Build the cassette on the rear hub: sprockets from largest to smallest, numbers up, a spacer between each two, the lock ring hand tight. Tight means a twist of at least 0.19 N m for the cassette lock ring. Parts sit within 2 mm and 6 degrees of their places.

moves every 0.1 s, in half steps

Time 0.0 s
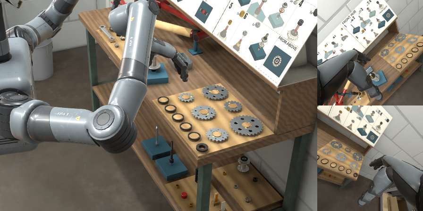C534 R502693585500600498597500523096t517487622i529606624m506607625r482607621e473676495 L472687684500600499403500477096t517513622i529394623m506393625r482393621e396709705

hold
R500496500 L500496500
R500484500e500484500 L500484500e500484500
R500470500e500468500 L500470500e498470499
R498458499e500458500 L498458499e498458499
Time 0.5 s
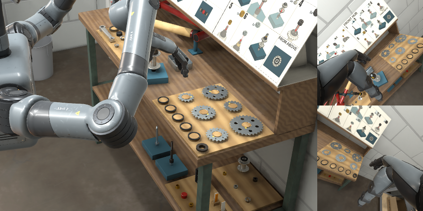C534 R502689585500600498597500523096t517487622i529606624m506607625r482607621e473673496 L473683684500600499403500477096t517513622i529394623m506393625r482393621e396706705

R498450499e499454502 L498448499e502452501
R500450500e499454502 L500448500e504452502
R500456500e499460502 L500456500e502458501
R500462500e500464500 L500464500e500464500
R500464500e500464500 L500466500e500466500
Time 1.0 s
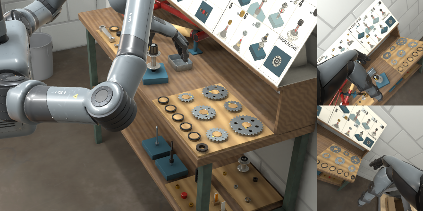C534 R502676585500600498597500523096t517487622i529606624m506607625r482607621e473661496 L472670684500600499403500477096t517513622i529394623m506393625r482393621e396693705

R500466500e500466500 L500466500e498466499
R500464500e500464500 L498464499e500464500
R500464500e500464500 L498464499e500464500
R500466500e500466500 L500466500e500466500
R498468499e500468500 L500466500e500466500
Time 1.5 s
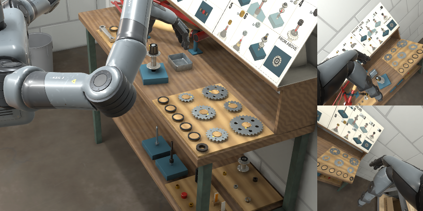C534 R502667585500600498597500523096t517487622i529606624m506607625r482607621e473651496 L472661684500600499403500477096t517513622i529394623m506393625r482393621e396684705

R498470499e501468498 L500470500e498470499
R500480500e500472496 L500480500e496478498
hold
hold
hold
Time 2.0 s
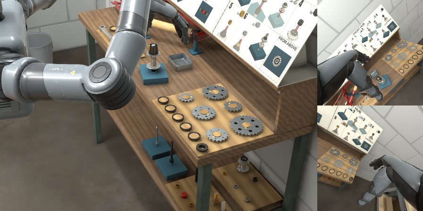C534 R502664585500600498597500523096t517487622i529606624m506607625r482607621e473646495 L472657684500600499403500477096t517513622i529394623m506393625r482393621e396679705

hold
hold
B503500500
B514500500
B528500500
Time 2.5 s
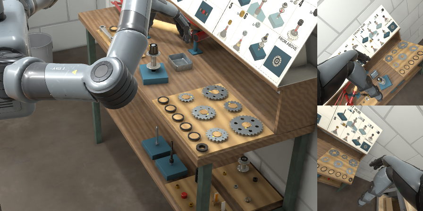C534 R504663586501600499597499523096t517487622i529606624m506607625r482607621e475646496 L474656685501600499403501477096t517513622i529394623m506393625r482393621e398679705

B541500500
B550500500
B553500500
B549500500
B540500500
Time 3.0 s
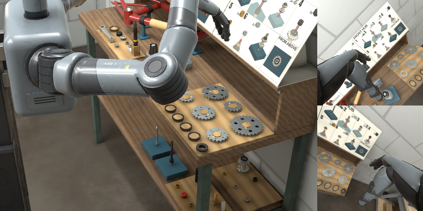C534 R532664592500600498597501523096t517487622i529606623m506607625r482607621e500646502 L503658691500600498403499477096t517513622i529394623m506393625r482393621e423679711

B527500500
L488496497 B511500500
hold
hold
hold
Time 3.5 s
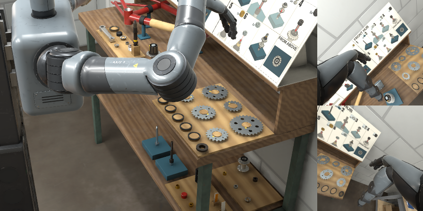C534 R535663593501600498597500523096t517487622i529606623m506607625r482607621e507646503 L505657692500600499403500477096t517513622i529394623m506393625r482393621e430679712

hold
hold
hold
hold
hold
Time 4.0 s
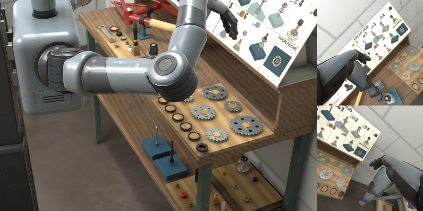C534 R536663593500600498597500523096t517487622i529606623m506607625r482607621e507646503 L506658692500600499403500477096t517513622i529394623m506393625r482393621e430679712

Lt500501500i500498500
Lt500507497i501492496m500495498r500498499
Lt500515492i502486492m500487492r499492495
Lt500519488i502481487m500484489r499488492
Lt500516489i502481485m500485489r498480486
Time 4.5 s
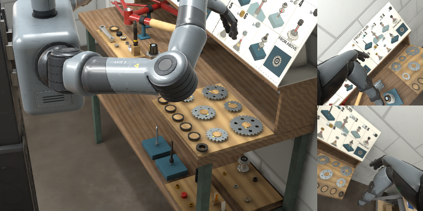C534 R536664593500600498597500523096t517487622i529606623m506607625r482607621e506646503 L506658692500600499403500477096t517530613i531379615m506379616r481383615e430679712

Lt500510492m500491493r498485489
Lt500505495m500492493r499491492
Lr500496496
hold
Re505512504
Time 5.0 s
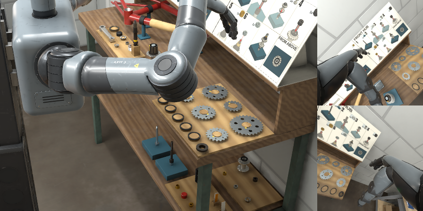C534 R536663593500600498597500523096t517487622i529606623m506607625r482607621e506646503 L506658692500600499403500477096t517536606i532370607m506369607r480370604e430679712

Re514534513
Re518550522
Re518554526
Re517554530
R499500497e512548526 L501502498t500497502i500504503m500503503r500503503
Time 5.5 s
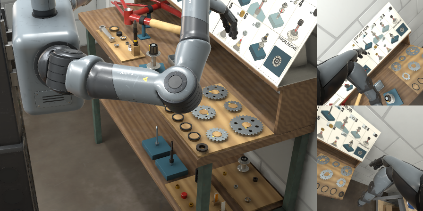C534 R536663593500600499597500523096t517487622i529606623m506607625r482607621e511658509 L506658692500600499403500477096t517536607i532370607m506369607r480369604e429679712

R496504489500502500500 L500514491t500495504i499505505m500505505r501505504e485498504
R494508480500504500500e493502481 L502526481500502500500i499505504r501505504e466490506
R491512467498506499500e482488458 L506542469500504500500t500497502i500502501m500501500r500503503e457488506
R488516455498508499500e476482444 L510556460500504500500t500490506i500506503m500503501e453484506
R487518447500508500500e466476433 L515566454500504500500t500498501i500502501m500502501e463490504
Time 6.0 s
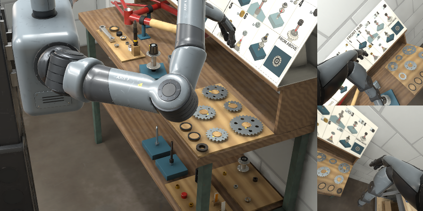C534 R533667585501600498598500518096t517487622i529606623m506607625r482607621e508660503 L508669685500600499402499479096t517528613i531378612m506374611r480375609e421677714

R486518445502508501500e457472428 L521572452500506500500t500494504i500505503m500504502
R485520442500510500500 L522574453498506499500t500504497i500498499m500500501
R485520442499510502500 L524574454499504497500
R485520444499510502500 L524572454499504497500e514534493
R485520442500510500500 L524568454500506500500
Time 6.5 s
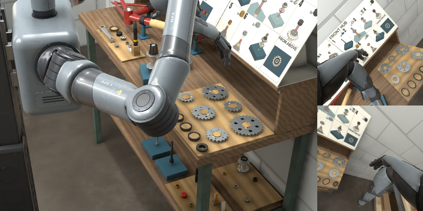C534 R529672571500600499600500510096t517487622i529606623m506607625r482607621e496657486 L513687673500600499401500483096t517530611i531377612m506375613r480375609e420681713

R487520443500510500500 L528568451500506500500i500499500
R487518443499510502500 L530568450500506500500
R486520445499510502500 L531568448498506499500
R487520447500508500500 L531562453499504497500
R489516457500506500500 L524550463501504498500
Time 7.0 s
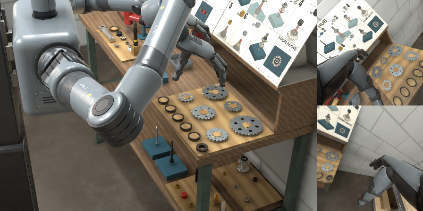C534 R526678554500600499600500500096t517487622i529606623m506607625r482607621e477653472 L522707659500600499401500489096t517531610i531376612m506375613r480375609e429688710

R491512467500506500500e433456477 L518536471
R491510473500506500500e443464484 L516530476498502499500
R491512473 L517534477498504499500
R489514464499506502500 L527546466500504500500
R490518447499510502500 L538556454500504500500
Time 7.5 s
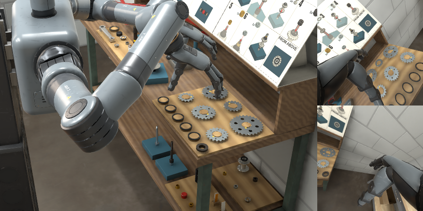C534 R522681546500600499600500495096t517487622i529606623m506607625r482607621e465652467 L528717651500600498400500492096t517531610i531376612m506375613r480375609e435694706

R492520438500510500500 L545560448500506500500
R490522438500510500500 L545560448
R484522441497510501500e458572491 L547556452501504498500
R483522443497510501500e445550489 L554554457501506498500
R485520444497510501500e434532489 L560550462
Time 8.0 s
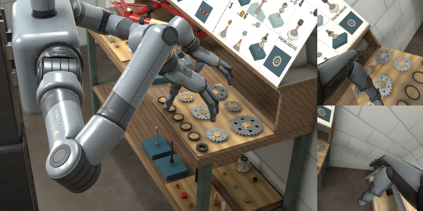C534 R519687529500600499599500486096t517487622i529606623m506607625r482607621e455676463 L541733637499600499400499497096t517531610i531376612m506375613r480375609e448702696

R485520442497510501500e430520489 L565548465498504499500
R485520442498510499500e430518493 L569546466498504499500
R485522444500510500500e431522496 L568550468498504499500
R486518445500510500500e431518501 L572542470499504497500
R486518445499510502500 L574540471499504497500
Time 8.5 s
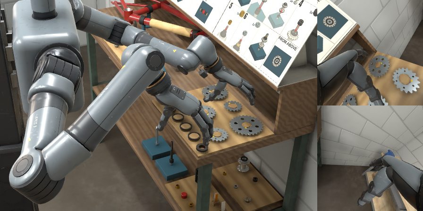C534 R515692514500600499597500476096t517487622i529606623m506607625r482607621e435683462 L560746628499600499400499501096t517531610i531376612m506375613r480375609e462706683

R487518452499508502500 L567534474
R490516460500506500500 L556528480501502498500
R492510470500506500500 L543520485
R494508480 L529512490
R496504489498502499500 L515506496
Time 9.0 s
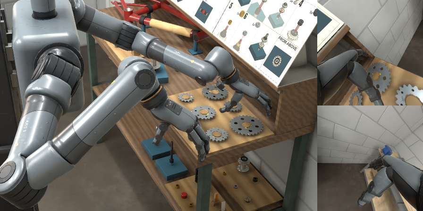C534 R512696505499600499596500471096t517487622i529606623m506607625r482607621e425689465 L573752622499600499400499502096t517531610i531376612m506375613r480375609e471705671

L506500501498500499500
hold
hold
L499506502t500500501i500501500r500501500
L501512503t500500502i500503502m500502502r500503502
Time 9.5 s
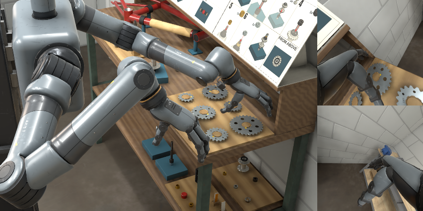C534 R512696505500600498596500471096t517487622i529606623m506607625r482607621e425689465 L573753623500600498400500502096t517531611i531377612m506375613r480376609e471705671

L501518503t500498502i500502501m500501500
L503520504t500493504i500505503m500503501r500503503
L505524504t500499502i500502502m500503502
L505528503t500497503i501500500m500500501r500503502
L504526502t500490505i500505502m500503501
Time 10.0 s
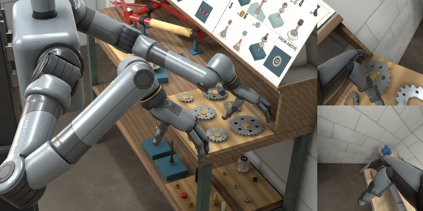C534 R512695505500600498596500471096t517487622i529606623m506607625r482607621e425689465 L574759623499600498400499502096t517526615i531380614m506378615r481380613e471706669

L504522502t500499501i500503502m500503503r500502501
L504516502t500498501i500501501m500501501
L504512500t500491504i500506502m500504501
Lt500502499i500500501m500501501
Lt500497502i500503502m500503502
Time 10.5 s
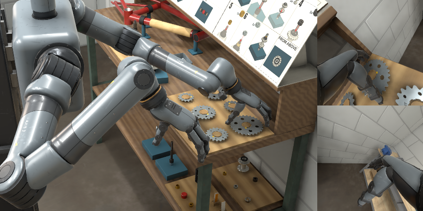C534 R512695505500600498596500471096t517487622i529606623m506607625r482607621e425689465 L575763624499600498400500502096t517518620i530386617m506382617r481381614e471707667

Lt500510495i500496499m500499501
Lt500501499i500501500m500501500
Lt500503498i500500501m500501501r500503502
Lt500503498i500497498m500497498r500498499
L500502500
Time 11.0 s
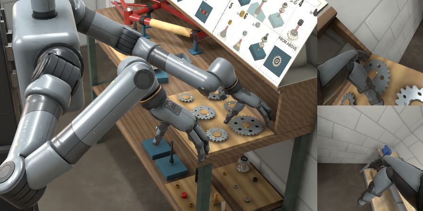C534 R512695505500600498596500471096t517487622i529606623m506607625r482607621e425689465 L575763624500600498400500502096t517525616i530383617m506381617r481381614e471707667

hold
hold
hold
Lt500502499
L500502500
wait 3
L500502500
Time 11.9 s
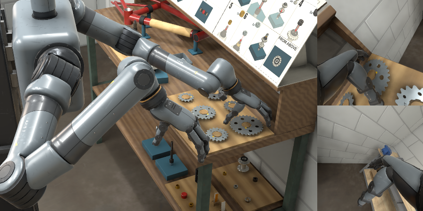C534 R512696505500600498596500471096t517487622i529606623m506607625r482607621e425689465 L575763624500600498400500502096t517525616i531381615m506379616r481379613e471707667

L500506500
L502510501
L502510501
L501508498
L500506500
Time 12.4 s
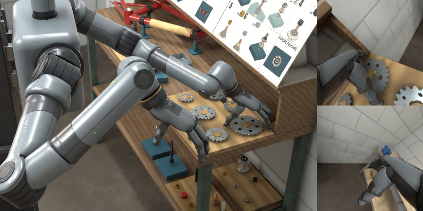C534 R512696505500600498596500471096t517487622i529606623m506607625r482607621e425689465 L575766623500600498400500502096t517525616i531381615m506379616r481379613e471708666

hold
hold
Lt500497501i500502502m500503502r500503502
Lt500495502i500504503m500505503r501506504
Lt500495502i499505503m500505503
Lt500496502i499506503m500504503r501505503
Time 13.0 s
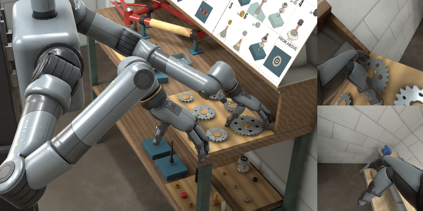C534 R512695505500600498596500471096t517487622i529606623m506607625r482607621e425689465 L575766623500600498400500502096t517521617i530385618m506384619r481385616e471708666

Lt500497502i499505503m500504503r501505503
Lt500502499m500505503r501505503
Lt500504498i500503502m500506503r500505503
Lt500505498i500504503m500506503r500505502
Li500504503m500507503r500505501
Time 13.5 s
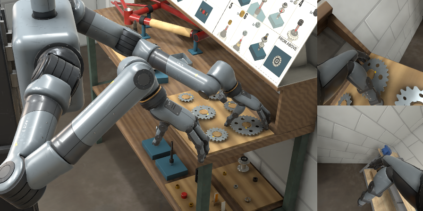C534 R512695505500600498596500471096t517487622i529606623m506607625r482607621e425689465 L576765623500600498400500502096t517524616i529390622m506386622r482393621e471708666

Li499506503m500502500r500505501
Lt500501499i500503501m500503500
Lt500496502i500504502m500505501
Lt500490504i500507502m500506501
Lt500487505i499510503m500508502
Lt500489504
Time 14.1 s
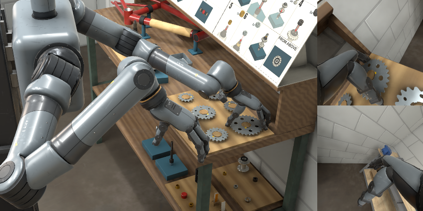C534 R512696505500600498596500471096t517487622i529606623m506607625r482607621e425689465 L576765623501600498400501502096t517521618i529394623m506387622r482397621e471708666

L496504500t500485504i499513504m500513504r500505500
L496502500
L496498500
L496494500e500492504
L497490501t499490502i499512503m500514502
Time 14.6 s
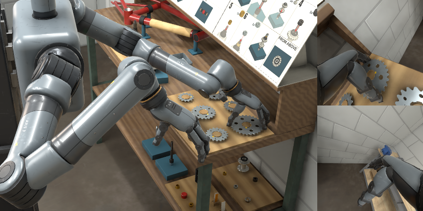C534 R512695504500600498596500471096t517487622i529606623m506607625r482607621e425689465 L576764623500600498400500502096t517514621i529397625m506393625r483400621e471707667

L496490503t500489502i499511502r500502500
L499490502t500492502i499509501m500505500r500502500
L499486502t500493502i500507500m500503500
L500484500t500489504i499511499m500510499r500502500
L500486500t500489503i499510498m500510499r500502500
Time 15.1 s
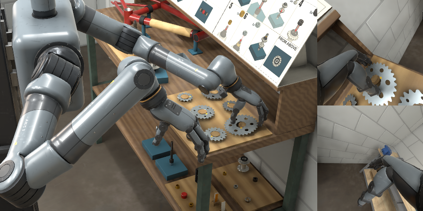C534 R512695505500600498596500471096t517487622i529606623m506607625r482607621e424689465 L575760624500600498400500502075t517500625i527412626m506405625r483403621e472706668

L500490500t500491502r500502500
L500494500t500492500i500505499m500505499r500502500
Lt500493499i500505500m500505500r500502500
Lt500514497i500499500m500501500r500501500
Lt500512497i500504500m500504500r500505500
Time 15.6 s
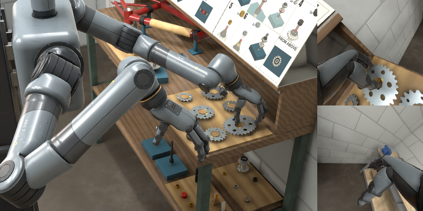C534 R512695505500600498596500471096t517487622i529606623m506607625r482607621e424689465 L575759624500600498400500502053t517488626i526422625m506415624r483406621e472705668

Lt500507498i500505500m500505500
Li500505500r500505500
Lt500495500i500499500m500505500r500505500
Lt500494500i500498500m500505500r500505500
Lm500505500r500505500
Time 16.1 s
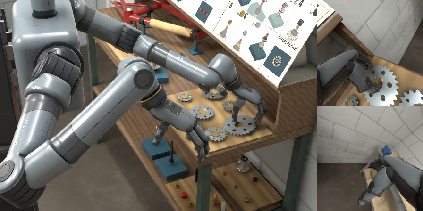C534 R512695505500600498596500471096t517487622i529606623m506607625r482607621e424689465 L575759624500600498400500502056t517496624i526425625m506421624r484413621e472705668

Lt500495500m500504500r500505500
Lt500495500m500504500r500505500
Lt500494500m500504500r500505500
Lt500495500m500504500r500505500
Lt500495500m500504500r500505500
